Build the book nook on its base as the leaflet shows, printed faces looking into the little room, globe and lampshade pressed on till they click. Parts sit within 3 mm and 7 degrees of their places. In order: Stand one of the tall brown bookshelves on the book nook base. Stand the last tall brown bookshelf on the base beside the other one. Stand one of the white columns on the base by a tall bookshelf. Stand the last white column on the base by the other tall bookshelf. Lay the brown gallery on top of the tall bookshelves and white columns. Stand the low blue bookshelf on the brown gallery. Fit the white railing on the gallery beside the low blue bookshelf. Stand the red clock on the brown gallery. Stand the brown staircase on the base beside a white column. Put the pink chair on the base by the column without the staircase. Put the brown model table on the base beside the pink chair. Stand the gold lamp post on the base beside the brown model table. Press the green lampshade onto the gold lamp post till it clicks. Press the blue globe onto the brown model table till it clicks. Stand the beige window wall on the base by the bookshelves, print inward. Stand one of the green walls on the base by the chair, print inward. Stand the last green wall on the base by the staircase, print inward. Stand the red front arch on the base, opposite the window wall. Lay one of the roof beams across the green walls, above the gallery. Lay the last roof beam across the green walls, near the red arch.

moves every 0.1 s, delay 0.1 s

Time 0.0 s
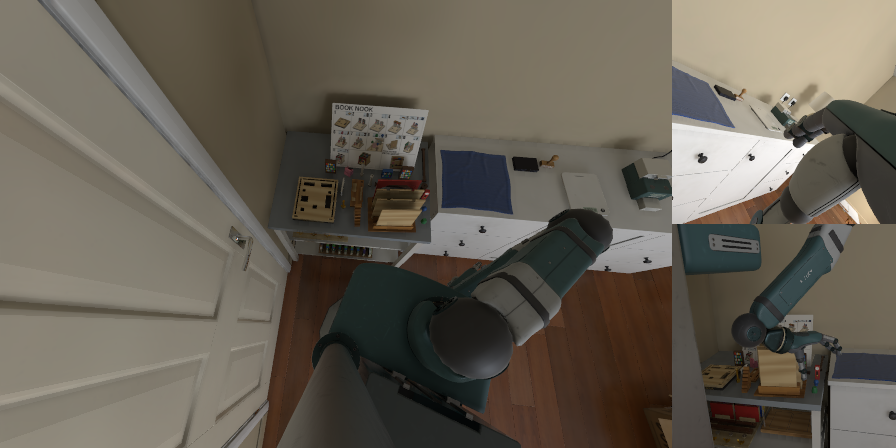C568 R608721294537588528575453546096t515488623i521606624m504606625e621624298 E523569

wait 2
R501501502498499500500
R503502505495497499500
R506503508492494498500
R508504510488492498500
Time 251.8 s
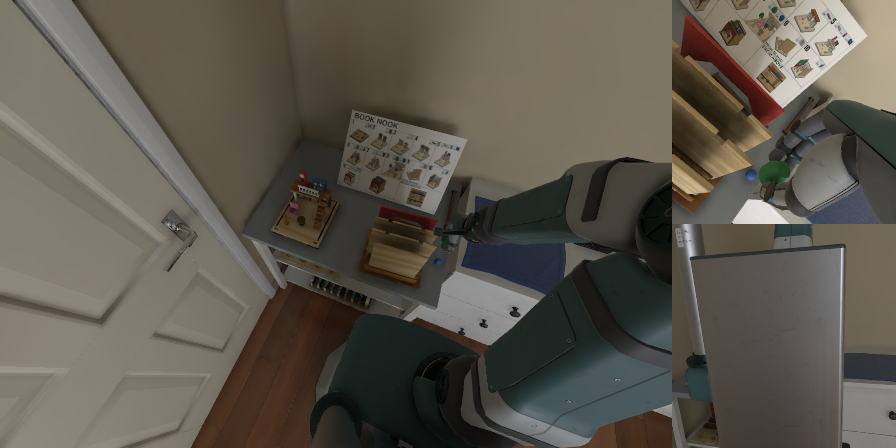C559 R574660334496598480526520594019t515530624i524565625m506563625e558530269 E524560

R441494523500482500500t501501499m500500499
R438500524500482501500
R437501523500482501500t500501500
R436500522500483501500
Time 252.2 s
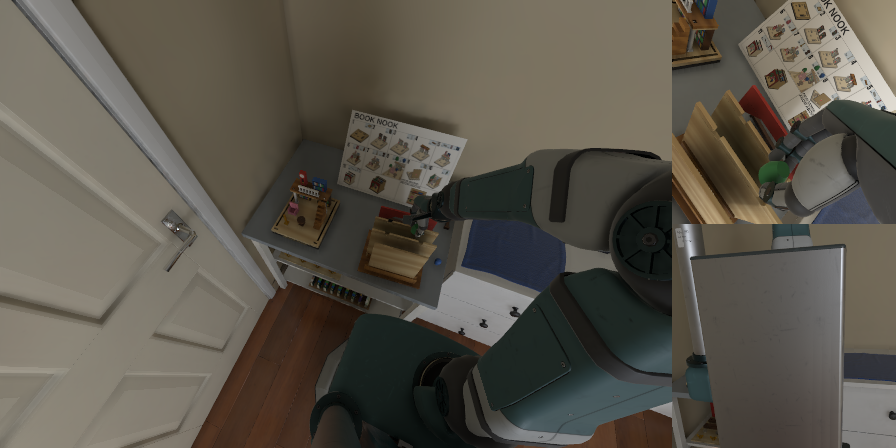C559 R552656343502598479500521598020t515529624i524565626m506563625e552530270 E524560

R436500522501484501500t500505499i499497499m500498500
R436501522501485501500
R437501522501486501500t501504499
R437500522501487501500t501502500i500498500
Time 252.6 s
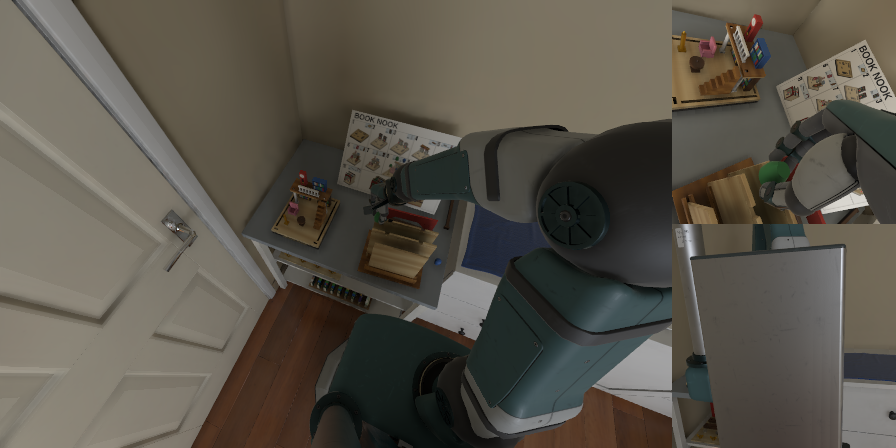C559 R527656353507598480477521595019t515530624i523564625m506563625e545533278 E524560

R437500521501488501500i500499500m500499500
R438501520501489501500t500502500
R438501521501489501500
R438501521501490500500t500501499
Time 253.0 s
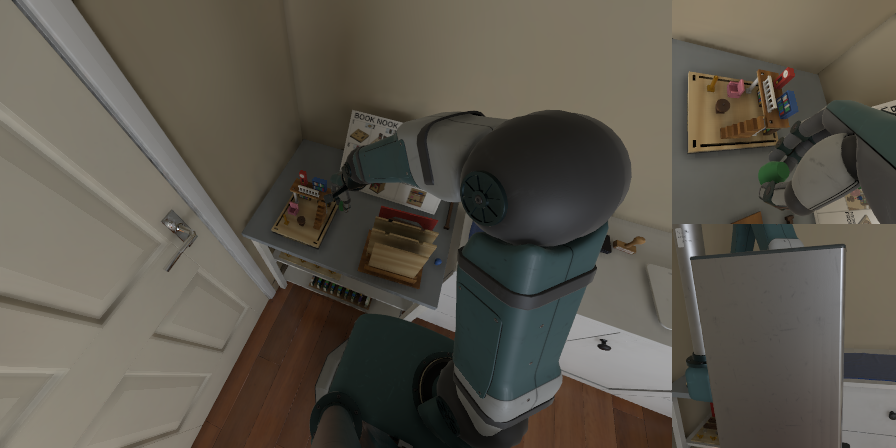C559 R502655363510598483460520589020t515529625i524564626m506563625e536539287 E524560

R439501521501491501500
R439502521501492501500m501500500
R440503521501492501500m500501500
R442510520501492500500t500502500m500499500
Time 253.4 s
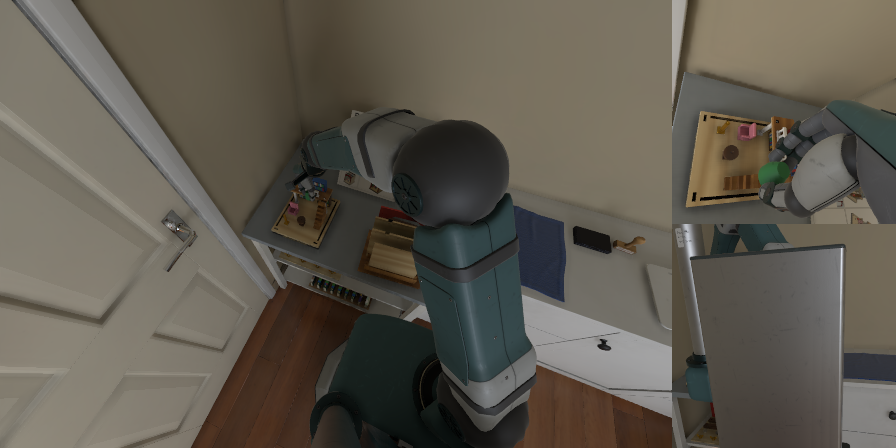C559 R476656372513598484448520583020t515528624i524564626m507563625e524548296 E524560

R446521519501493501500t500503500
R459537514501496501500t500504499i500498499
R474550508501498501500t500504499
R487556503502499502500t500503500i500499500
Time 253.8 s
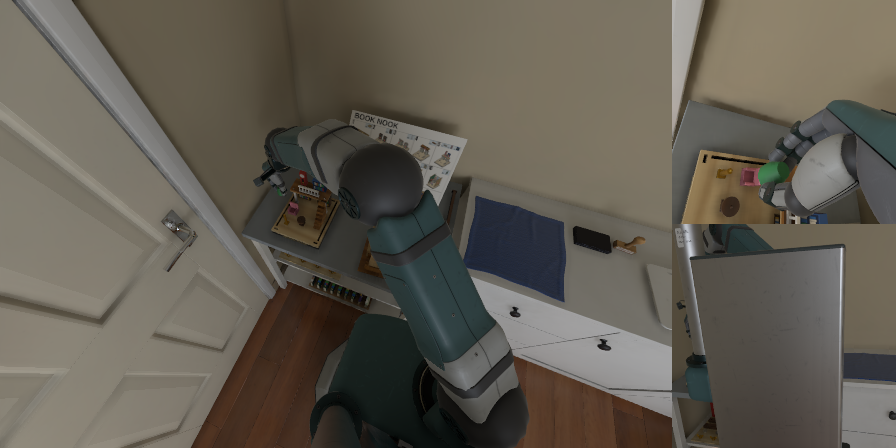C559 R455664380515598486440520577020t515529624i524564626m507563625e512564304 E524560

R496556500504499503500t500502500
R500548497507500505500i500499500
R501537496511500508500t500501500
R502526496511500508500
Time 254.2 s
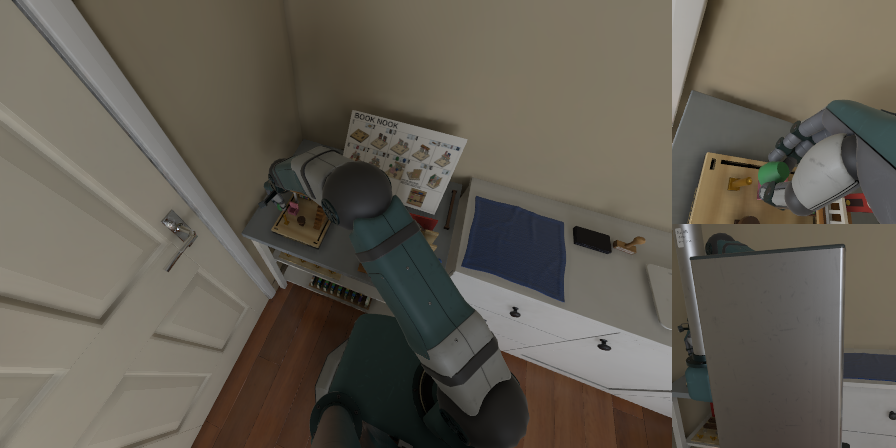C559 R452687381511599491439514578020t515529624i524564626m507563626e507576310 E524560

R502517496509500506500
R501510498505500504500
Rm500500499
hold
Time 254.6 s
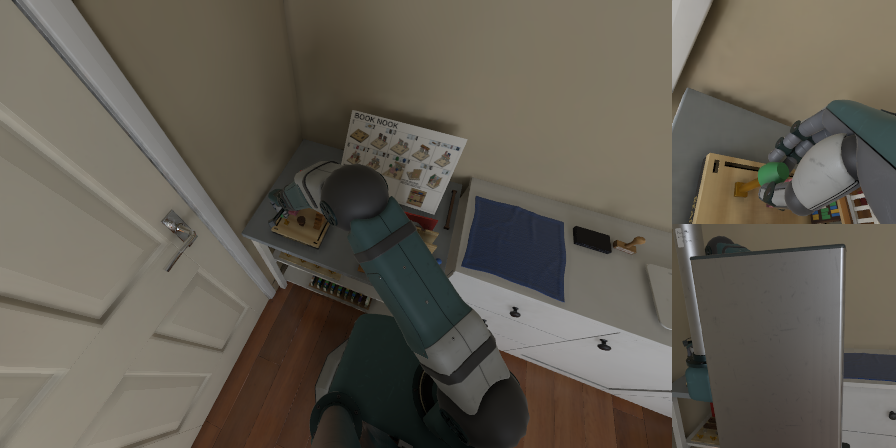C559 R452695380502600503438499579020t515529625i524564626m507563626e506577310 E524560

Ri500500499
R501500500
R502501502m500500501
R502501503500500500500
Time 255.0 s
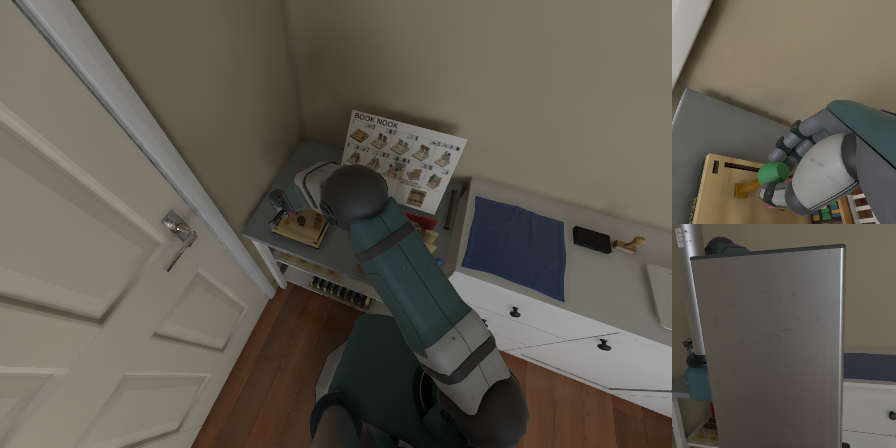C559 R452695381502600504438498579020t515529625i524564625m507563625e506577310 E524560

R501502502t501502499i500499500m500499500
R501502501
hold
hold
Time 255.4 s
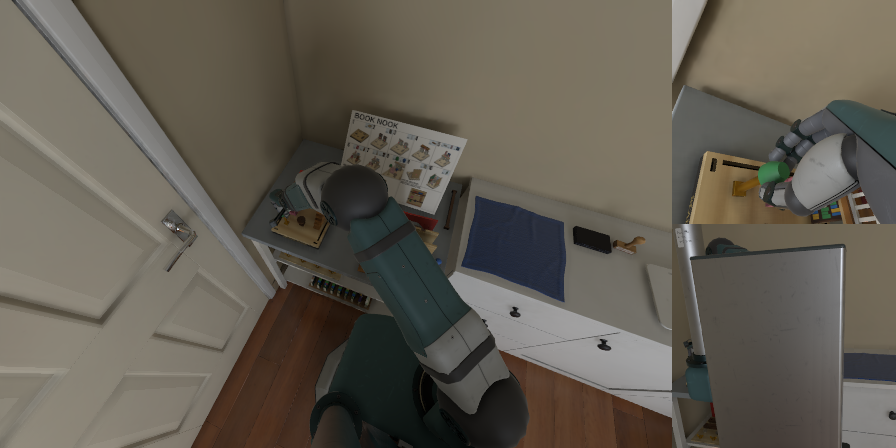C559 R453696381502600504438498579020t515529624i524565625m507563625e507578311 E524560

Rt500505499i499497500m500498499
Rt500506499m500497499
hold
R500501499t500504499
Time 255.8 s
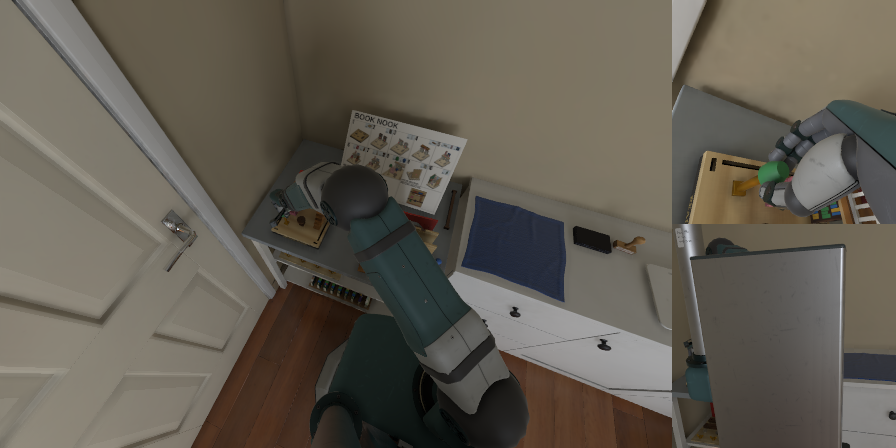C559 R453696381502600504438498579019t515530624i524564625m507563625e507578311 E524560

R500502499t500503499i500498499m500499499
R500502500t500502500i500499500m500499500
R500502500t500502500
R500502500t500501500
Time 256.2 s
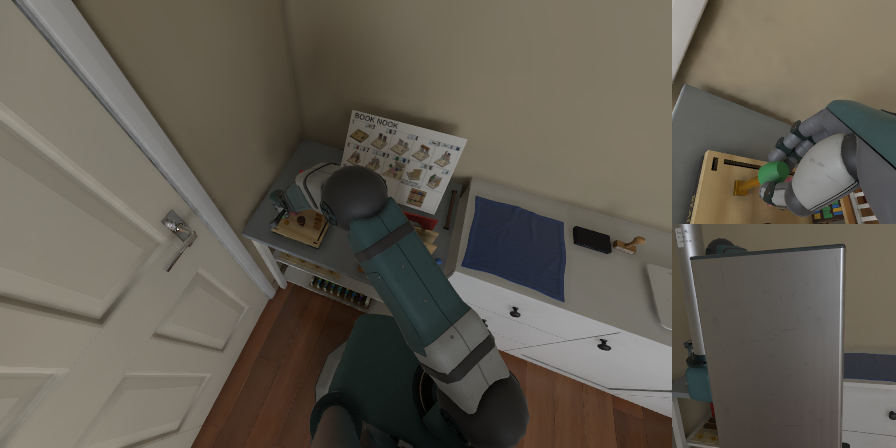C559 R453697381502600504438498579019t515529624i524564625m507563625e506579311 E524560

R500502500m500499500
hold
hold
Ri500500499
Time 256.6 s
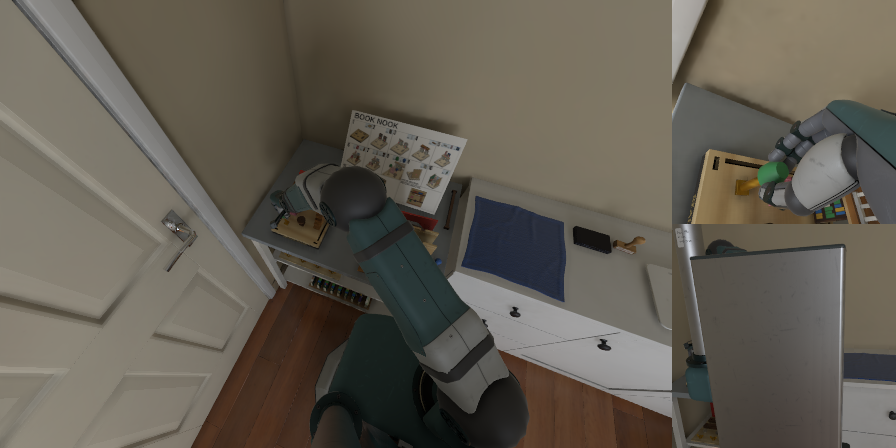C559 R453698381502600504438498579020t515529625i524564626m507563626e506579311 E524560

Rt500501500
Rt500503499i500499499
R500500500t501508498i499496499m500497498
Rt501512497i499494499m499495498
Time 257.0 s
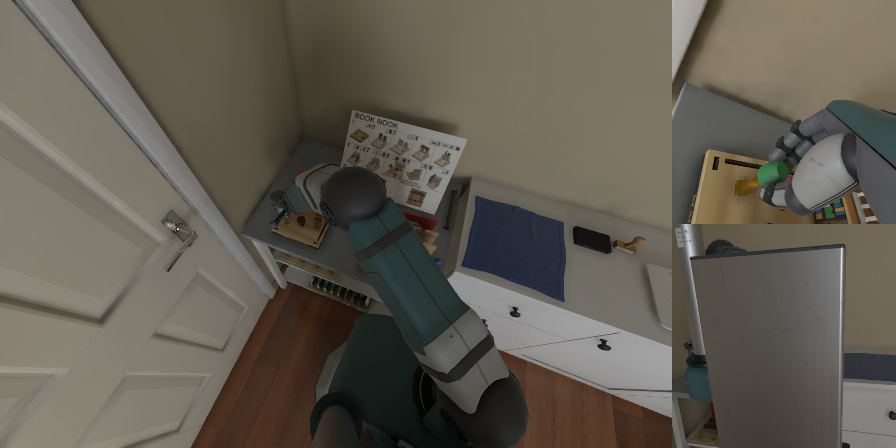C559 R453698381502600504438498579020t515529625i524564625m507563626e506579311 E524560

Rt501513497i499494499m499494498
Rt501512497
Rt501512497i499493498m500494498
R500501500i499492498
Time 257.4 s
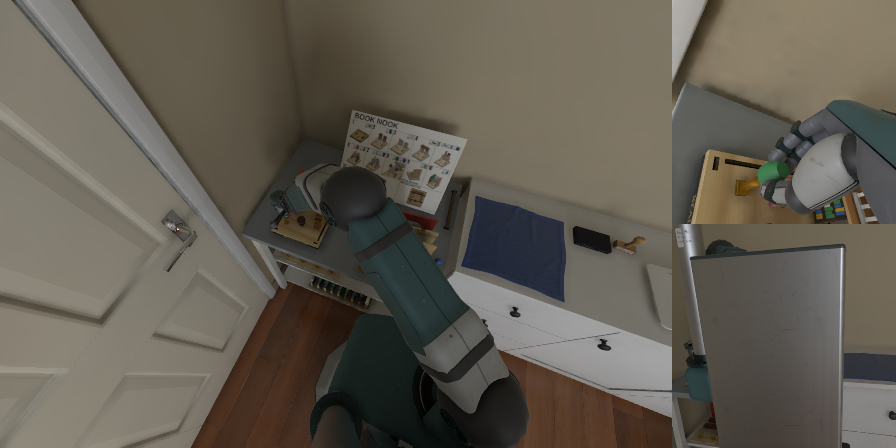C559 R453698381502600504438498579016t516531624i524564625m506562625e506579311 E524560

R500502500t501513496m500493497
R501503500t501514496i499492498
R501504500
R500505499t501515495m500493497
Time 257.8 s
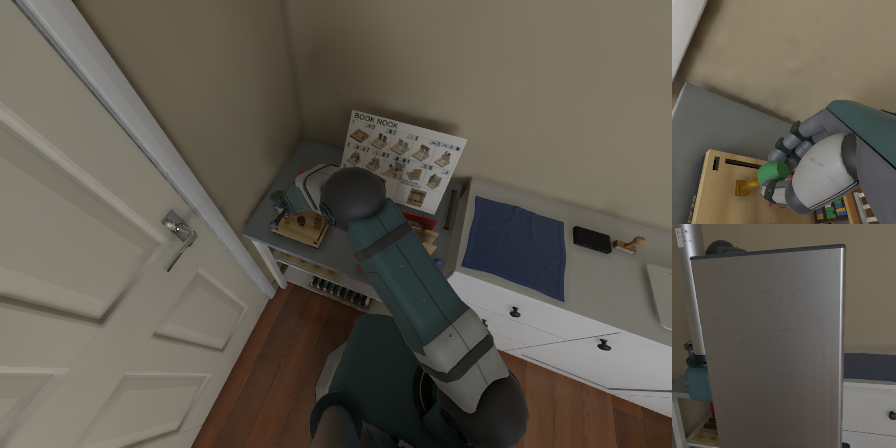C559 R453698382502600504438498579016t515531624i524563625m506561625e506580312 E524560

Rt501517494i498491497m500492497
R501505499t501518494
hold
hold
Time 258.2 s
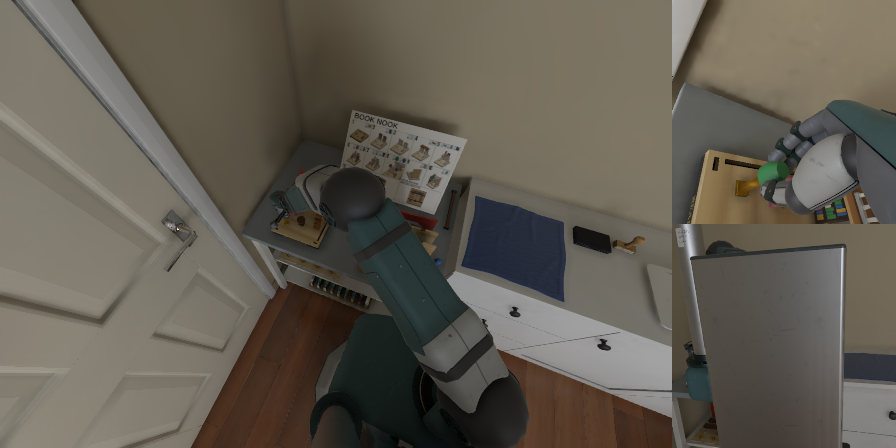C559 R452698382502600504438498579016t515531624i523563625m506561625e506580312 E524560

R501506499
R501507499
R501508499
hold
R501509498
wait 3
R501504499
R501500499
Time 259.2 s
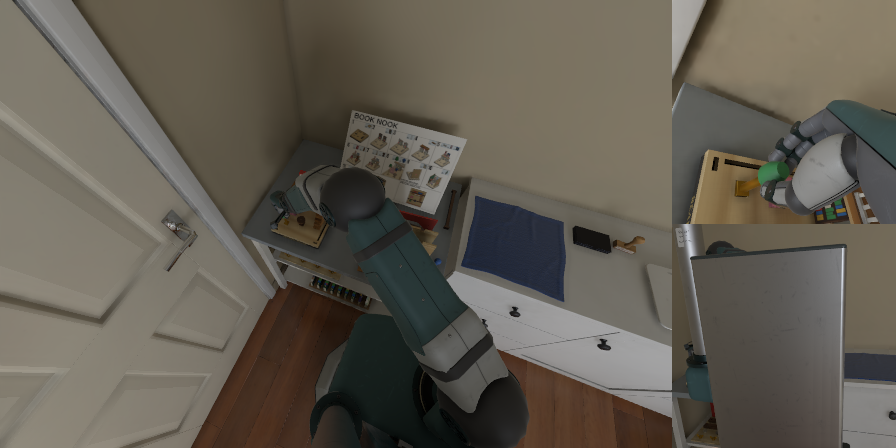C559 R452698382501600505438497579016t515531624i523562625m506561625e506581312 E524560

R501500499
hold
R500500499
hold
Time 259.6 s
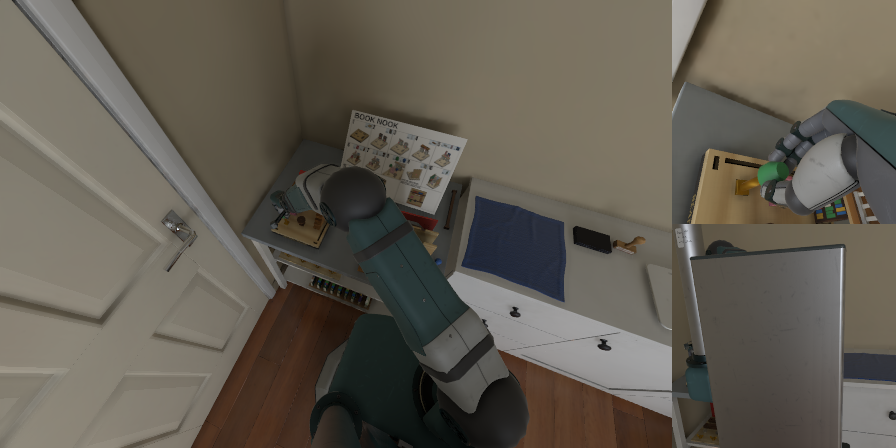C559 R453698382502600504438498579016t515531624i523563625m506561625e506580311 E524560

hold
R500498500
R500496500
R500495500
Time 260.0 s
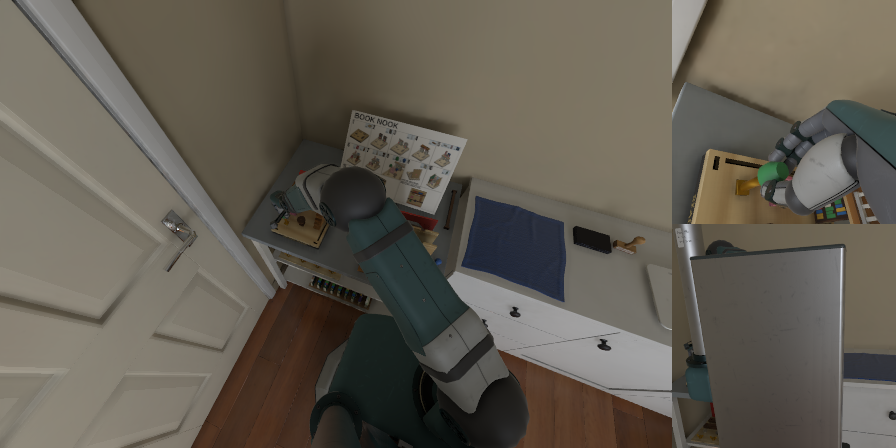C559 R453698381502600504438498579016t515531624i523563625m506561625e506580311 E524560

R501495499
hold
hold
R500500500
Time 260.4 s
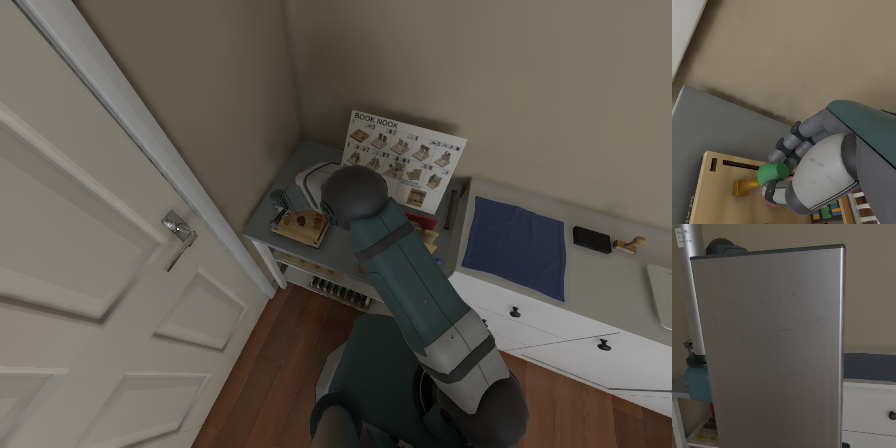C559 R453696381502600504438498579016t515531624i523563625m506561625e506578311 E524560

hold
hold
R500502499
R500504499
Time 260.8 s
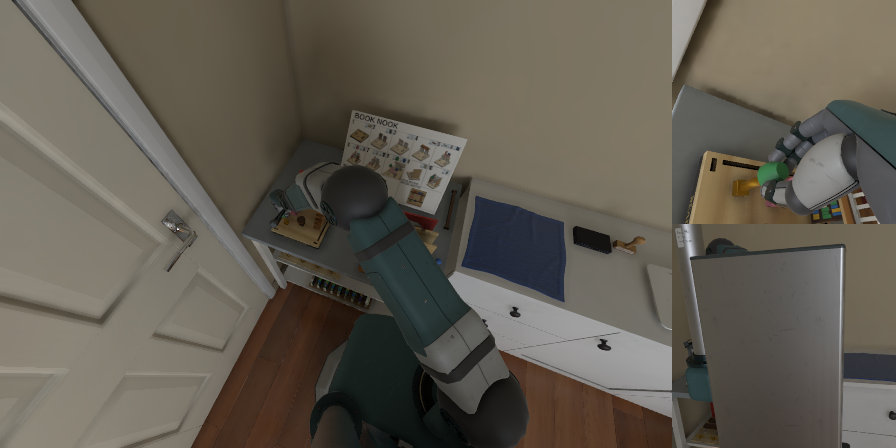C559 R453696381502600504438498579016t515531624i523563625m506561625e506578311 E524560

R500506500
R500506500
hold
hold
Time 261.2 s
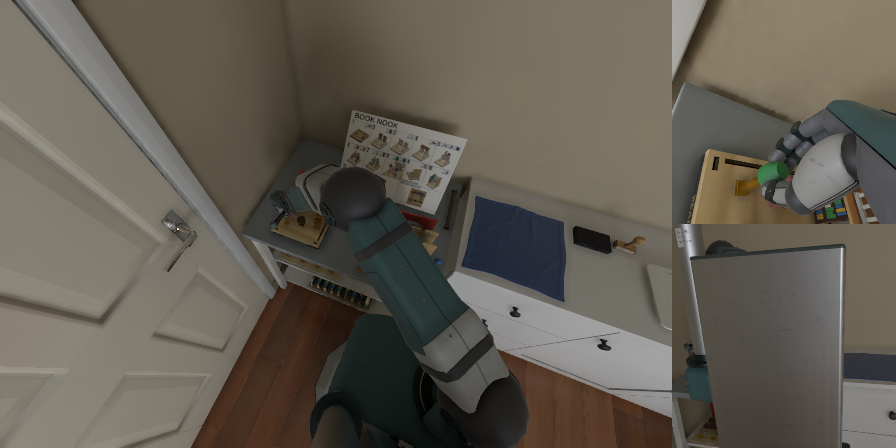C559 R453698382502600504438498579016t515531624i523563625m506561625e506580312 E524560

hold
Rt502513496i499493498m500494497
Rt501505499i500498499m500498499
Rt500499500i500501500m500501500
Rt500497500i500503500m500503500
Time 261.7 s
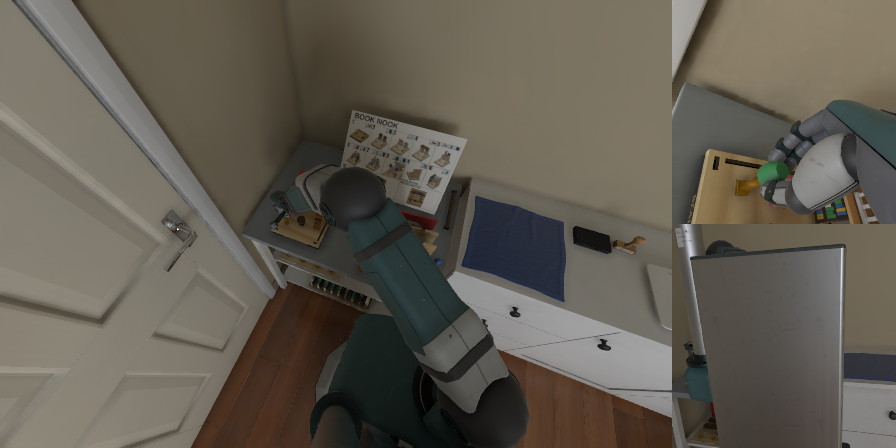C559 R453698382502600504438498579017t515531624i524563625m506562625e506580312 E524560

Rt500495500i500505500m500505500
Rt500490500i500511500m500512500
hold
Rt500495500i500504500m500506500
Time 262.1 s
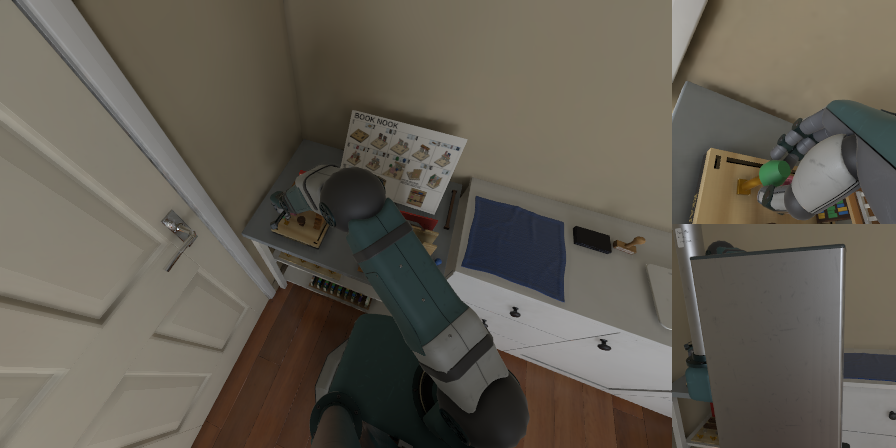C559 R453699381502600504438498579032t515523624i524571625m506570625e506580311 E524560

hold
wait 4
R500498500
R500492500
R501483500
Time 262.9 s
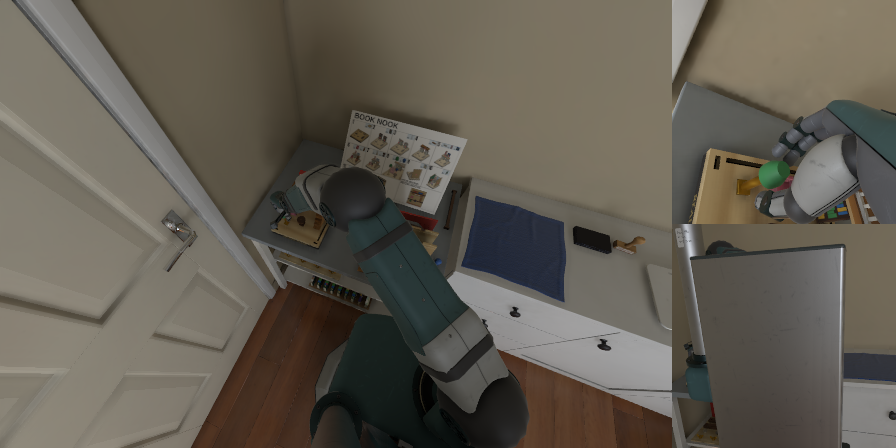C559 R453698381502600504438498579038t515520624i524573625m506573625e506580311 E524560

R502469500
R503457500500501500500
R509447501
R518444503500503500500
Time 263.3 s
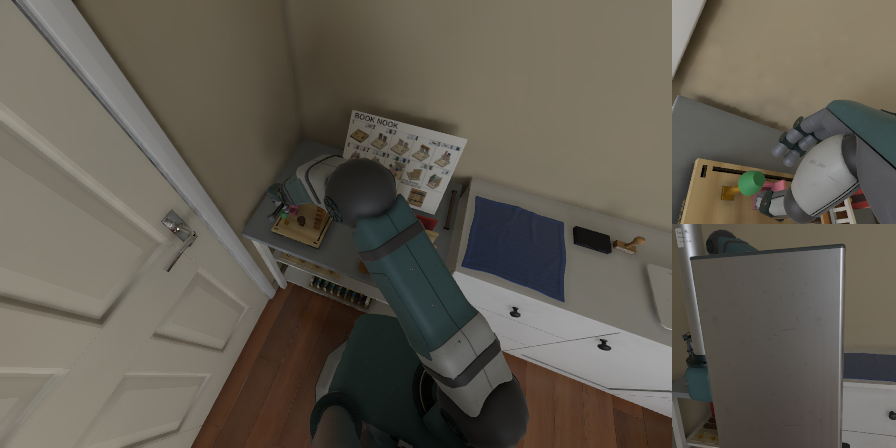C559 R453686381502600504439498579038t515520624i524573625m506573625e509571308 E524560

R532450506501505500500
R545461508501507500500
R555477510501509501500
R561491511502511501500
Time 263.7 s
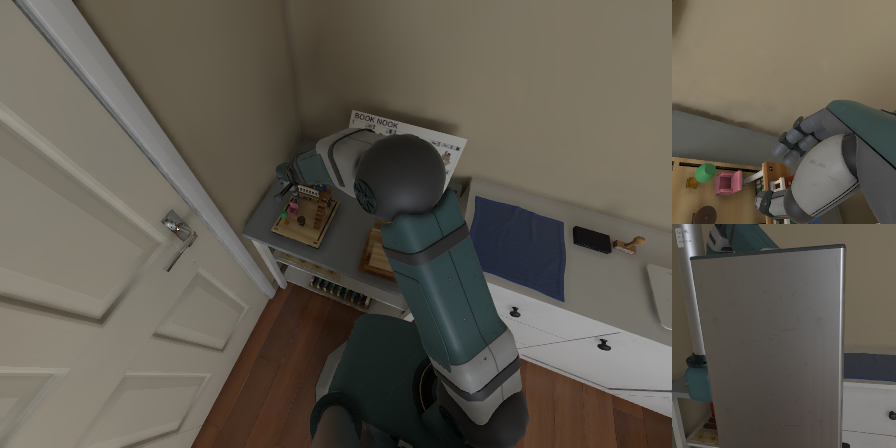C559 R466664384501600505444496583038t515520624i524573625m506573625e519555301 E524560

R564498512502511500500
R565500512502511500500
R565500511502511500500
R566501508502512500500
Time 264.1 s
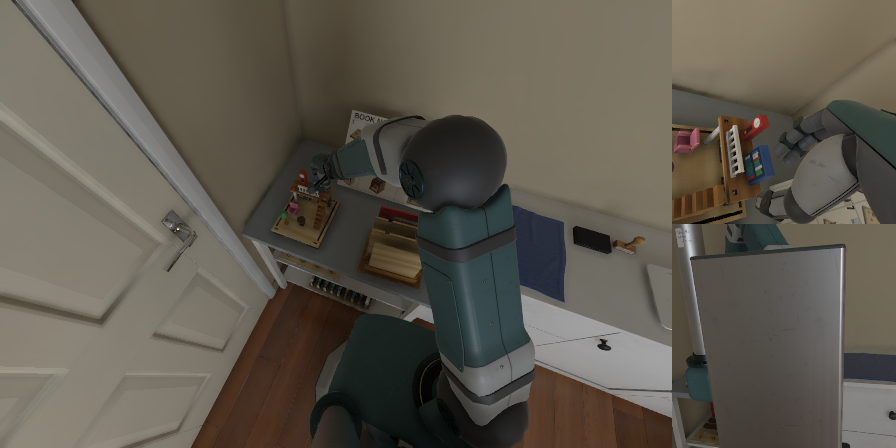C559 R492662388501600508459493591038t515520624i524573625m506573625e530550301 E524560

R566500503502512500500
R566500497503511500500
R566500491503511500500
R564501484502512500500
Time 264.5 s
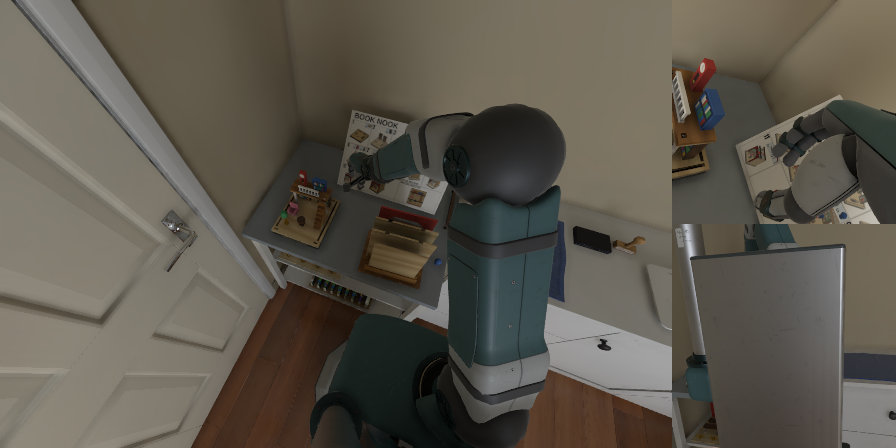C559 R520662390502599512475489596038t515520624i524573625m506573625e541546300 E524560

R561500478502511500500
R560500472503511499500
R557501465503511499500
R554501461502512499500
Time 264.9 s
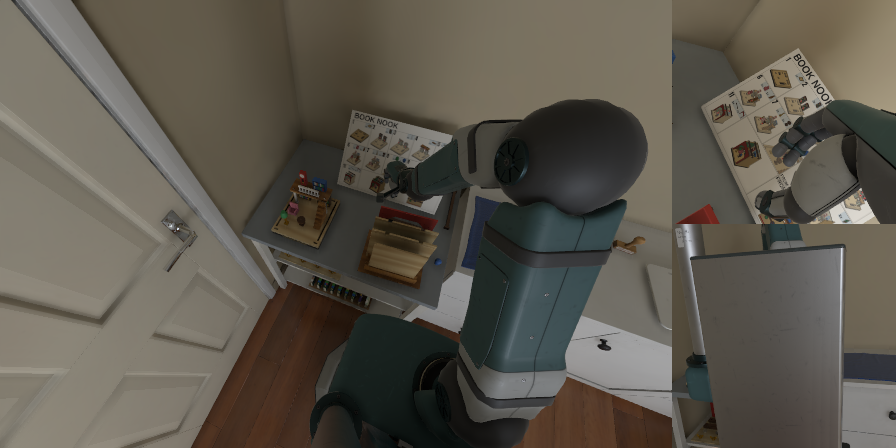C559 R546662381504599516492485599038t515520624i524573625m506573625e551542294 E524560

R551500459502512499500
R551501458502512499500
R550504458501513499500
R549510459501514499500
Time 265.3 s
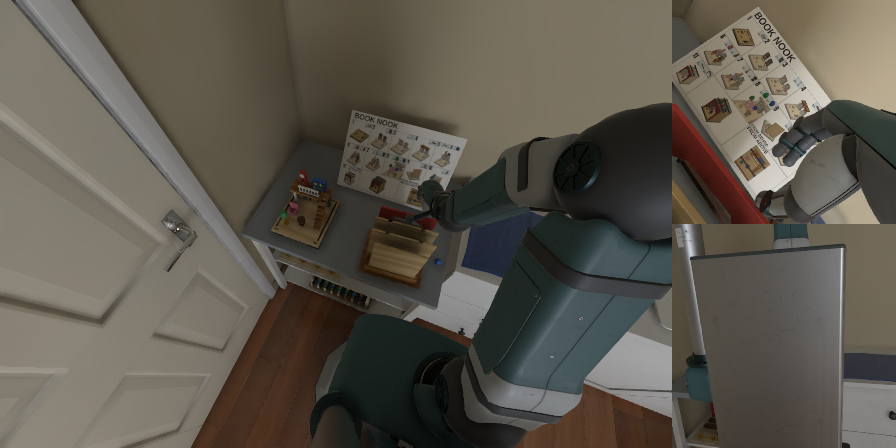C559 R567662363508598519510481598038t515520624i524573625m506573625e558537286 E524560

R543525464501513499500
R536541470501511499500
R527553478501508498500
R519559484500505499500
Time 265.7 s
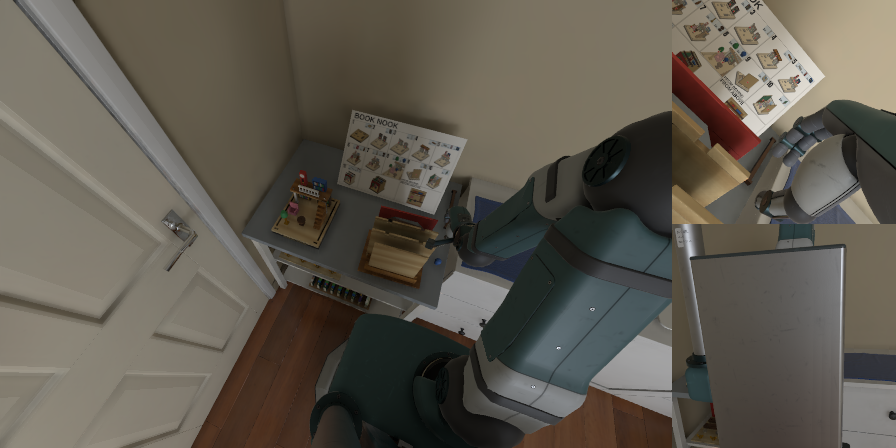C559 R585672348512598519528479594038t515520624i524573625m506573625e567541291 E524560

R513561490500504499500
R508559494
R504549496
R501536498
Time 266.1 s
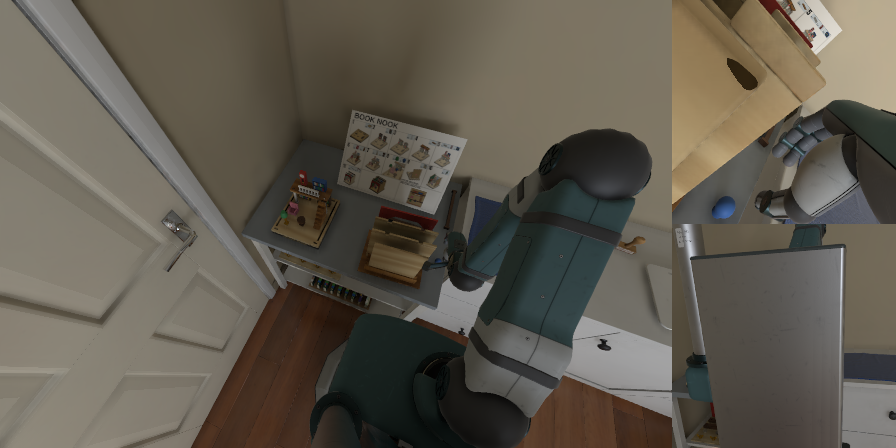C559 R591698343514597518533478592038t515520624i524573625m506573625e580565312 E524560

R500519498
R500506499
hold
hold
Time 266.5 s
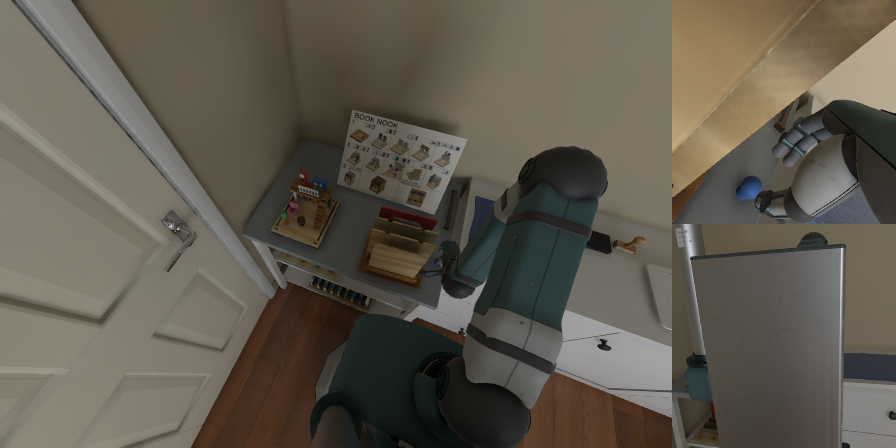C559 R591708343514597518533478592038t515520624i524573625m506573625e583575317 E524560

R500508500
R500516500
R500517500
R500514499
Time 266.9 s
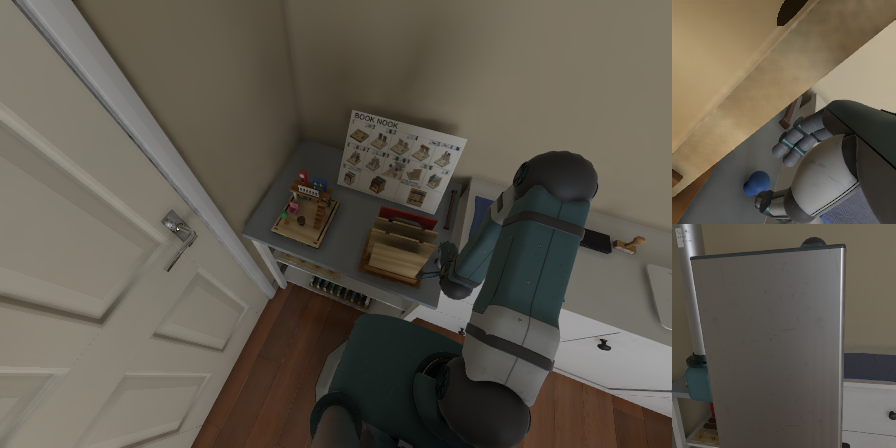C559 R591712343514597518533478592038t515520624i524573625m506573625e583579319 E524560

R499510499
R500507500
R500504500
hold
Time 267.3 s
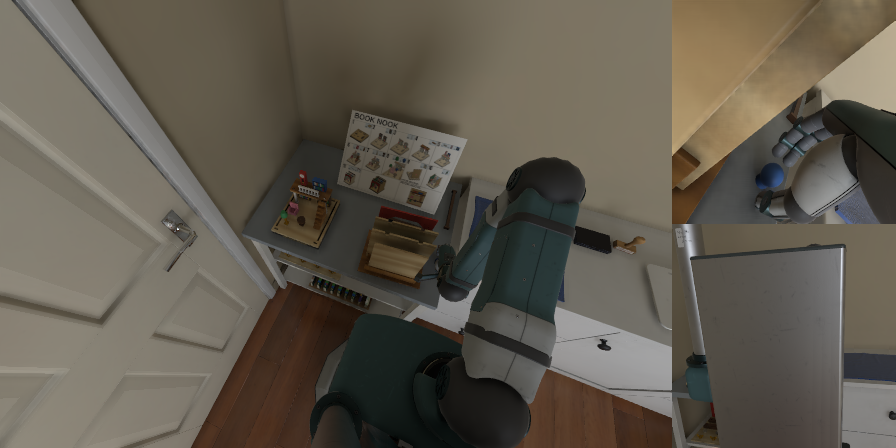C559 R591716343514597518533478592038t515520624i524573625m506573625e584584321 E524560

hold
Rt500505500i500495500m500495500
Ri500491500m500490500
Rt500505500i500496500m500494500
Rt500504500i500496500m500496500
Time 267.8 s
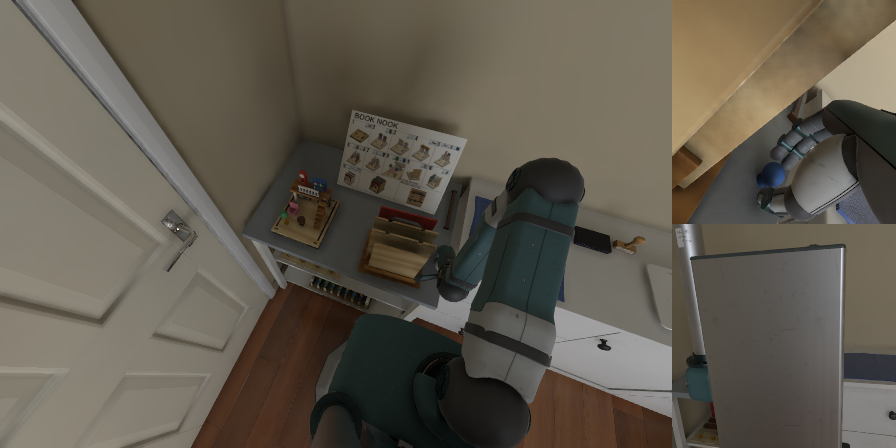C559 R591716343514597518533478592028t515524624i524567625m506567625e584585321 E524560

Rt500504500i500497500m500498500
Rt500504500
Ri500499500
Rt500506498i500498499m500497499
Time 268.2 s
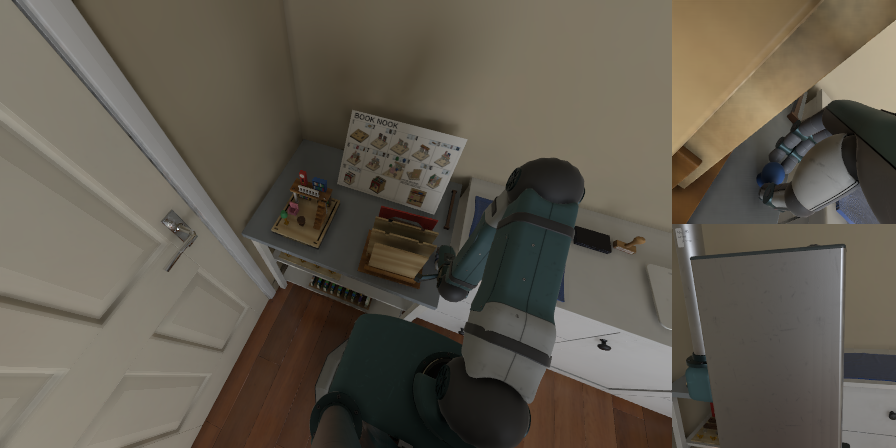C559 R591716343514597518533478592020t515529624i524564625m506564625e584585321 E524560

Rt500502500i500499500m500499500
Rt500505499i500497500m500498500
Rt501504499i499496499
Rt501505499m500498499
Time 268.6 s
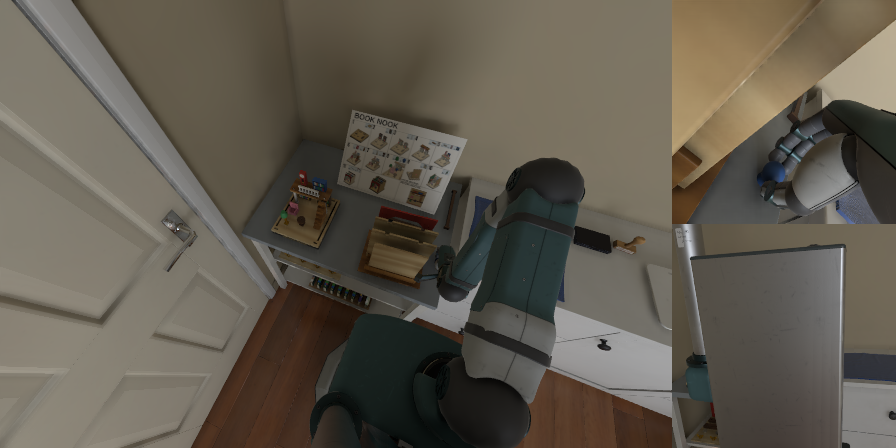C559 R591716343514597518533478592017t515531624i524564626m506563625e584585321 E524560

Rt501504499
Rt501503500i500497500m500499500
hold
R500499500
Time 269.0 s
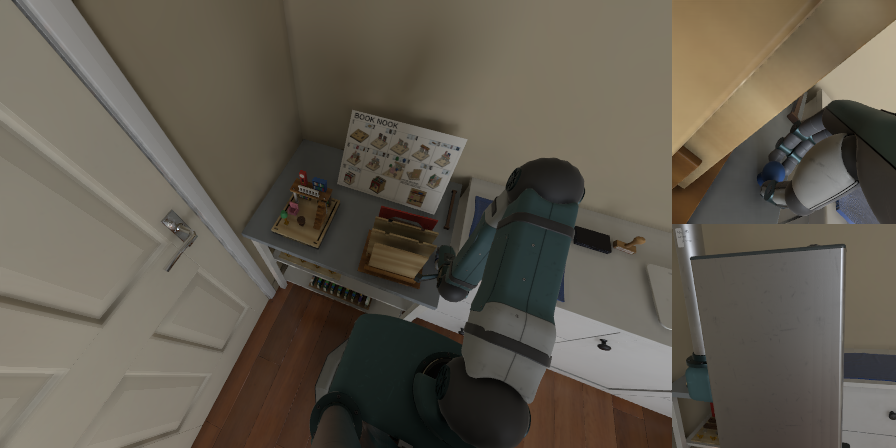C559 R591716343514597518533478592017t515531624i524563625m506562625e584585321 E524560

R500496500t500502499
R500492500i499498499m500500499
R500489500t500501499m500501500
R500489500t500501500
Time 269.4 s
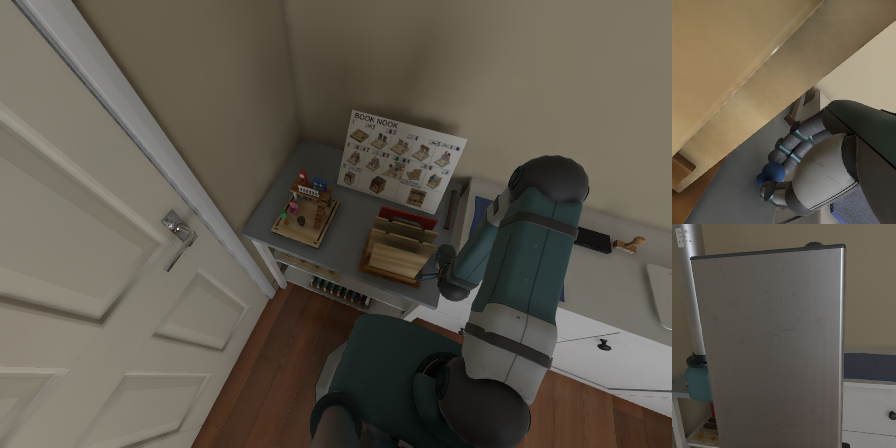C559 R591714343514597518533478592017t515530624i524563626m506562625e584583320 E524560

R500493500i500499500
Rt501503500i500498500m500499500
hold
hold
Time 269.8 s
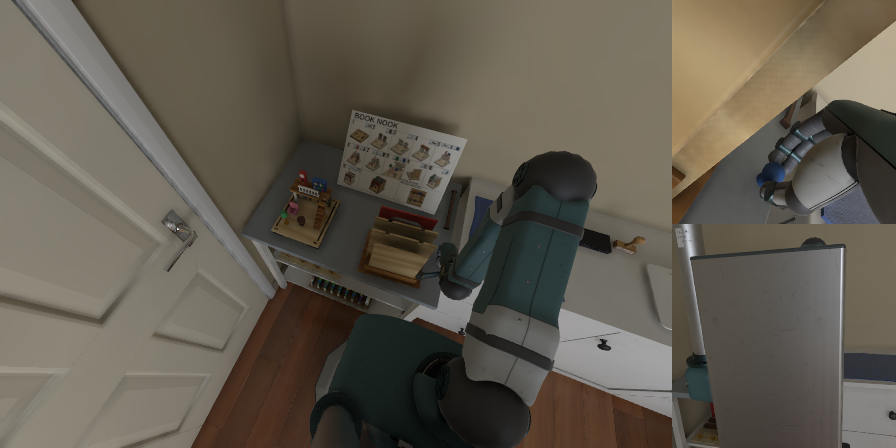C559 R591712343514597518533478592018t515530624i524563626m506563625e583579319 E524560

R500489500t500501500
R500476500
R499462501
R499451503i500499499
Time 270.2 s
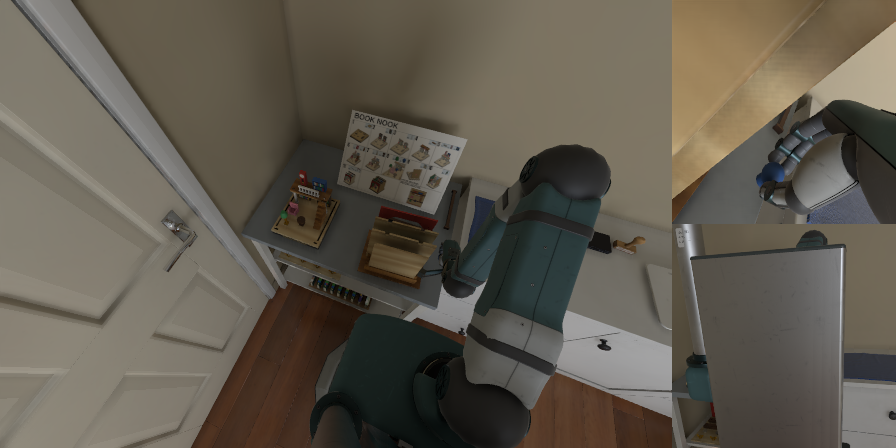C559 R591704343514597519533478592018t515530625i524563626m506562625e582574317 E524560

R497445505500499500500m500501500
R495442507500498500500
R493442512500497500500i500499500
R489444517500496500500
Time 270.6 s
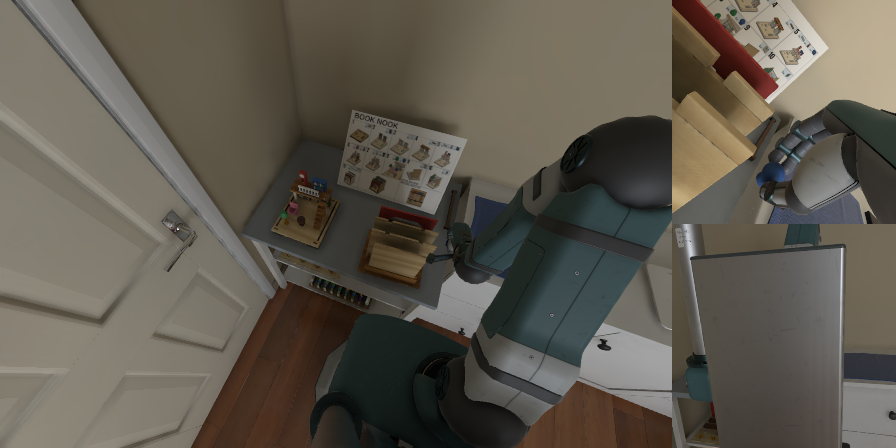C559 R589680346514597519531477592018t515530625i524563625m506563625e574550301 E524560

R483451526500493500500
R478460535500492500500t500501500
R473476544500490500500
R468490549500490500500
